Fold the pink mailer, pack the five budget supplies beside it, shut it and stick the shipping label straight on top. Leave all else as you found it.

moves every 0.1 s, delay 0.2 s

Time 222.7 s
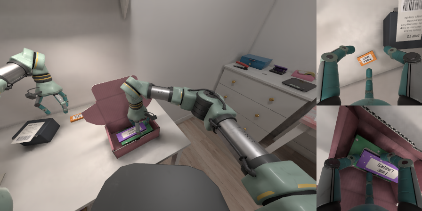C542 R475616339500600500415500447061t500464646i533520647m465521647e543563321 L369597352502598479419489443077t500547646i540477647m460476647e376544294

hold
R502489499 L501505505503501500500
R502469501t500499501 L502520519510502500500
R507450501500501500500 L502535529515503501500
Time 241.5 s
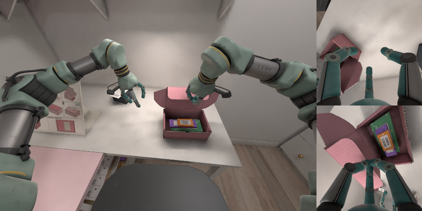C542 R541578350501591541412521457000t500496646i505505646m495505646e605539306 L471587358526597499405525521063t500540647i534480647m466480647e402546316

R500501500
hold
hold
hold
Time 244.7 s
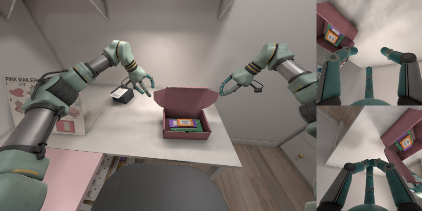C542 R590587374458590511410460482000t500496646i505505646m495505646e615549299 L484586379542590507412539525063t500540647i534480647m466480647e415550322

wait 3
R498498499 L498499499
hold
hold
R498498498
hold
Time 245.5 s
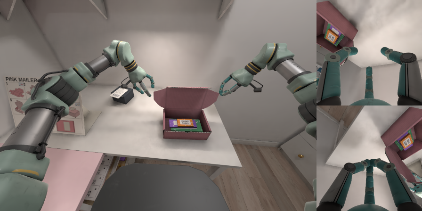C542 R590587375458590511410460482000t500496646i505505646m495505646e614549299 L484586379542590507412539525063t500540647i534480647m466480647e415550322

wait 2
Rt500521485i473483476m526483476
Rt500499495i494495491m506495491
Rt500473501i519510500m480510500
Rt500469501i528516501m472516501
Rt500475502i527516503m473516503
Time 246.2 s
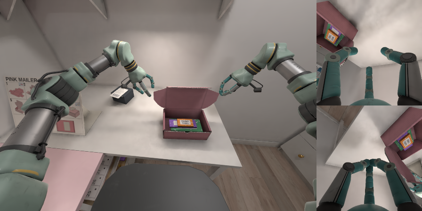C542 R589587375458590511410460482001t500490644i507504644m493504643e614549299 L483586379542590507412539525063t500540647i534480647m466480647e415550322

Rt500484500
hold
hold
hold
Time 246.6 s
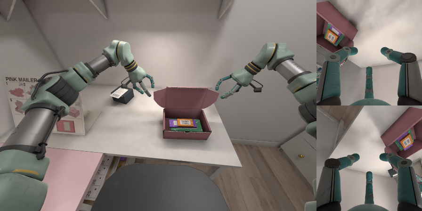C542 R589587375458590511410460482059t500463647i533519647m467519646e614549299 L483586379542590507412539525063t500540647i534480647m466480647e415550322

Ri501500500
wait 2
R493497501 L504499500
R488497504 L509498501501499499500
R485497504 L512498501
R487498502 L511498500
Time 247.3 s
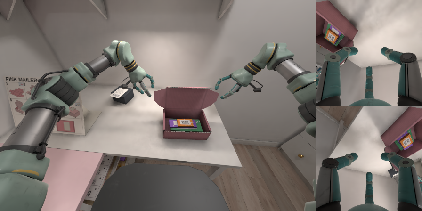C542 R589587375458590511410460482063t500460647i534520647m466520646e614549299 L484586380542590507412539525063t500540647i534480647m466480647e415550322

R489498498 L508498496
R492498494 L505498493
R494497491 L503498490500500500500
R494497489 L503498489
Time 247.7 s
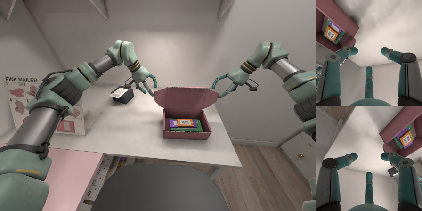C542 R585586376458590511410460482063t500460647i534518646m466520646e612549301 L488586380543590508412540525063t500540647i534481647m466480647e418550322

R494498488i500504500 L503498487i501496500
R494498486i500506501 L503498485i501495500
R493498484i501507501 L504498483i501493500
R491497483i502508501 L505498481i502492501
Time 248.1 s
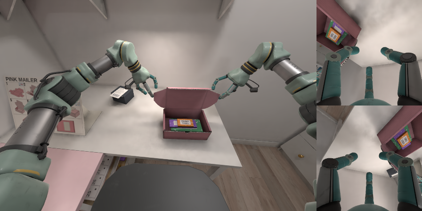C542 R584586373458590511410461482061t500460647i534515646m466520646e615550299 L488586377542590508412539525061t500540647i534485646m466480647e416551322

R489497482i502509501 L508497480
R488497482i503510502 L509497481i503490501
R490497486i503511502 L508497486
Ri502511501 Li501490501
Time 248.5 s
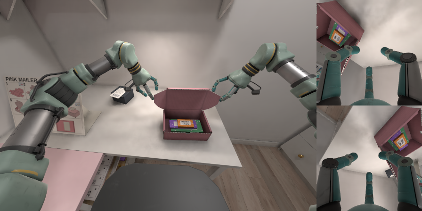C542 R581585367458590511410461482062t500460647i535515646m466520646e620552294 L490585370543590508412539525062t500540647i535485646m466480647e414551321

Ri500510500 Li500490501
Li499491501
Ri498507500 Li498493500
Ri498505500
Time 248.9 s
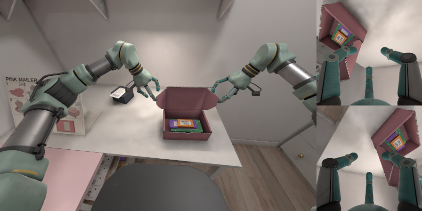C542 R580585365458590511410460482066t500460647i537522647m466520646e621552293 L491585369543590508412539525065t500540647i537478647m466480647e413552321

Ri497503500 Li498497500
Li498498500
R497497496497509503500t500505500i497497500m504498500 L501498494496491497500t500495500i497504500m504503500
R496495490491525508500i497496500 L502496487490474493500i497505500
R492493487489531510500t500505500i496496500m504498500 L506494483488467491500t500495500i496504500m504503500
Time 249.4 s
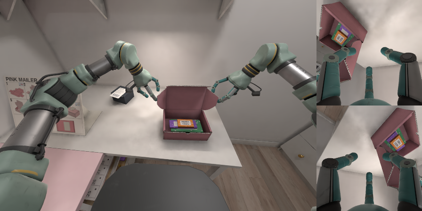C542 R580585365458590511410460482065t500460647i536524647m466520646e621553293 L491585369543590508412540525065t500540647i535476647m466480647e413552321

R485491488492524508500i495498500m502498500 L513491485492475493500t500499500i498500500m502501500
R479491494498511504500t500503499i496500499m504498499 L518491491498488496500t500494499i492502498m507504498
R476492501503503501500t500508498i491497497m510494497e493506508 L522492497502497498500t500499500i498499500m501500500
R477494506505500500500t500500501i499503500m500500501e491506510 L520494503505500500500
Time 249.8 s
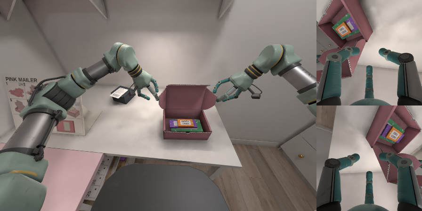C542 R578584362454588514413452510054t500466646i532516646m470518646e623556290 L493584365547588512412547495054t500535647i532484647m470483647e411555320

R479494508507498499500t500498501i501504502m498501501e491505510 L519495506507502500500i501496501
R484494506507497499500i504507503e493503508 L514496506507503500500i501495501
R490496503i504506502 Lt500501500i501495501
Ri503506502
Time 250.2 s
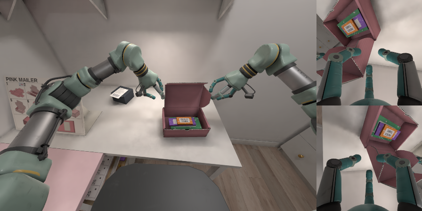C542 R571582364454587519413451510046t500468647i527513645m473516646e622557292 L501582365547587516413548496049t500533647i529486646m471483646e416555322

Ri502505501 Li502496501
Lm499499500
hold
Li502497500
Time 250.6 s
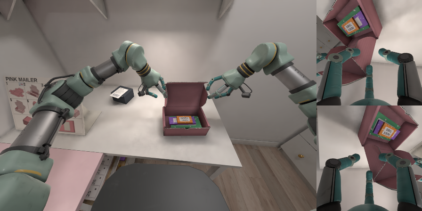C542 R569581365454586521413452506052t500466647i530517647m471517647e621558293 L503581367548586519413549499051t500534647i529483647m471484647e417554323

Ri500503500 Lm499498500
R500498499 L498499499
R506499500499498500500 L489500500499497500500
R513500502498497501500i499502499 L479501501498494500500
R520502505496498501500 L473502504496494500500
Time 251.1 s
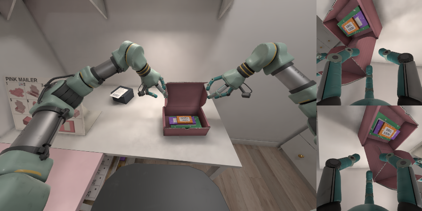C542 R569581365454586521413452506053t500466647i531519647m471517647e621558293 L503581367548586519413549499052t500534647i530482647m470483646e417555323

R522503508496500501500i499501499 L473503507496495499500m500501500
R521503513496501500500i499500500 L477503511496497499500i500499500
R516504516497501500500 L483503513497499500500i500500501
R506501519 L490501514i499501500
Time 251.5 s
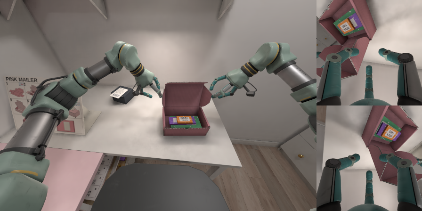C542 R576582367452586517413451506052t500466647i530519646m471517647e621556293 L495582368547586518413549492054t500534647i531481647m470482646e412555321

R496499519i499499500 L497499512499500500500
R489497515 L504497510
R487496509 L509496506i499501500
R486497501 L512496500501500500500
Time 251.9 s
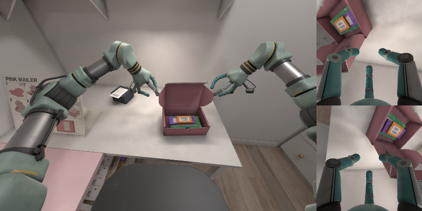C542 R578583373452586515413451508052t500466647i530518646m471517647e616554297 L492583373547587516413549490053t500534647i530482647m470483646e412555321

R486497494502500499500 L513496494502500500500
R485498491503500500500 L513497492503500500500
R485497490504500500500 L514497492503500500500
R485497493504499500500i501500500 L515497494504502501500i501499500
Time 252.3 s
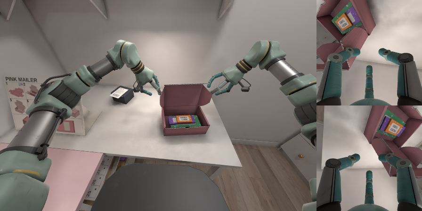C542 R574582374453587516413451507051t500466647i529517646m471517647e614553299 L495582373547587517413549491052t500534647i529484647m470483646e415554322

R485497495504497499500 L515497496504503501500
R488498498504497499500 L511497497504503501500
Li502497500
Ri500501501
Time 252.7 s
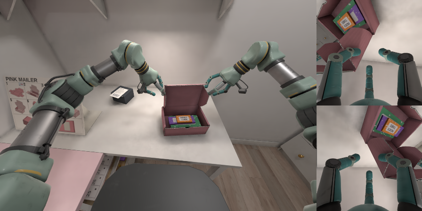C542 R569582372453586519413451503051t500466647i529516646m471517647e616555298 L500582372547586520413548495051t500534647i528486646m470483646e418554323

Li503494501
R499499499
Li503493501
Li503493501
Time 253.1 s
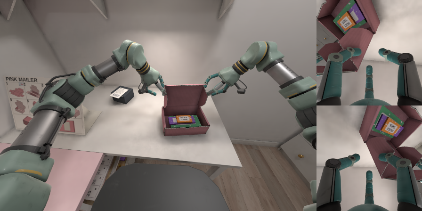C542 R568582372452586519413451502052t500466647i530517647m471517647e616556298 L501581372546586521412548496051t500534647i528486646m470483646e418554323

Ri499501500 Li503492501
Li503493501
hold
Li503494502
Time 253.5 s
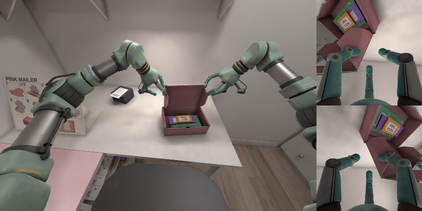C542 R568582372452586519413451502051t500466647i530517647m471517647e616556298 L501581372546586521412548496052t500534647i529484646m470483646e418554323

Ri499502499 Li503494502
R496498500503495499500 L501499499502500499500
R492498501507486497500 L503500498505502499500
R488497500512479496500i501502500 L505500497509506498500
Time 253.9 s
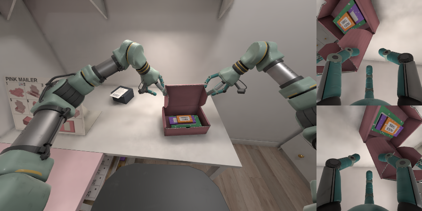C542 R568582372452586519413451501051t500466647i529517646m471517647e616556298 L501581372546586521412548496053t500534647i530482647m470483646e418554323

R486498498515477495500 L507501496512510499500
R486499494516479495500 L507501494514513500500
R489501490516482496500i502503501 L507501491514514501500
R492502486515486497500i503504502 L506502487513512502500i502496500
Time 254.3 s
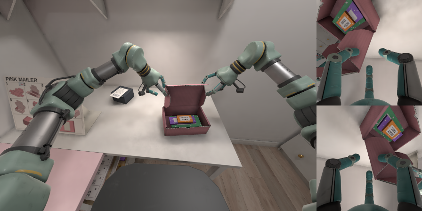C542 R565581373452585520413457476050t500466647i528516645m471517647e615555299 L503582372549583526413549508053t500534647i530482647m470483646e417555322

R495504483512490498500 L504504483511508502500
R497504485508494499500 L503504485508504501500i501497500
R498503490i502504501m500501500 L501502490
R499501495502499500500
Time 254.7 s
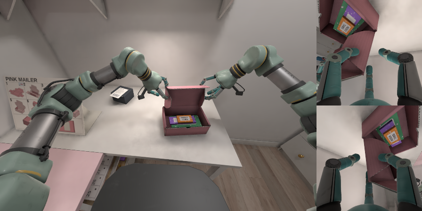C542 R562582369451583526417466456052t500466647i530517647m470516647e619558295 L505583368551580531414545526054t500534647i531481647m470483646e415557322

Rm501502500 Li500498500
Ri500502500m502502500 L499500499i499499500
Ri499502500
Rm503502500
Li498500500
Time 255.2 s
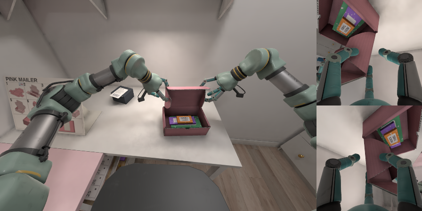C542 R562583367451583528418467453054t500466647i531518647m469516647e621560293 L506583366551579532414544527054t500534647i531481647m470483646e414558321

R499500498500501500500i498501500 L500499498501501501500
R499501493501504500500 L502500493505506506500
R499504487503505500500m504502500 L504502487509510511500i498501501
R499506482506503499500i498501500 L505505482512511511500
R499509481509500499500 L503509480512508507500
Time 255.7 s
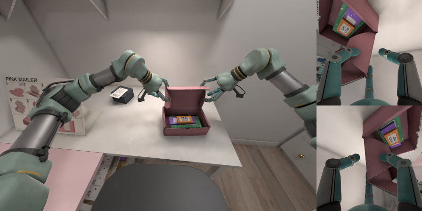C542 R563583367451583528418467454054t500466647i531518647m469517647e621560292 L506583366551580533414542529053t500534647i530482646m470483646e414558321

R499512481510499499500m504501499 L501513480511504503500
R499514482510499500500i498501500m504500499 L500515481510502501500
R498516482510499500500 L500516483509500500500i500498500m502499500
R499516483509500500500 L500517484509500500500m503499500
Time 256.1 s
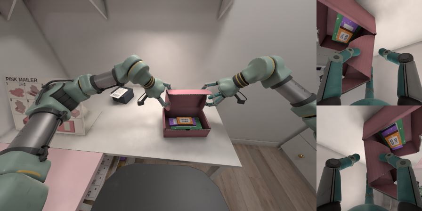C542 R563586362453580536416471453053t500466647i530517647m470519647e626565286 L507586360546580538414529543052t500534647i529484647m469483646e413557322

R499517485508500500500m503499499 L499517486508500500500
R499516487507500500500 L499517487507500500500i501498499m503500500
R498516489505500500500 L499516489505500500500
R498514491504500500500i500502500 L500515491504500500500
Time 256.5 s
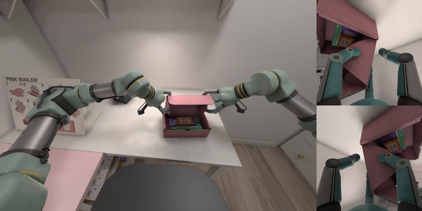C542 R563592356452575545416477450051t500466647i528517647m471518646e632571276 L507593355546575547414523546052t500534647i529484647m469482647e411562320

R498509494i501502500 L500510494m503500500
Rm502499500 Li501498501
L500501498i501497501
Ri501502500
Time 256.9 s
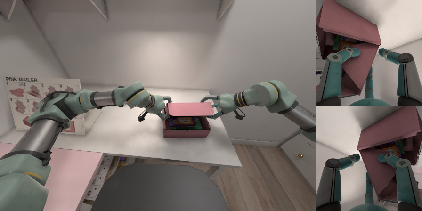C542 R563597354452573548416479449051t500466647i528517646m471518646e633573273 L507597353546573550414521547052t500534647i529484646m470483647e411565320

Ri501502500 Lm503501500
hold
Rm501499501 Lm503501499
hold
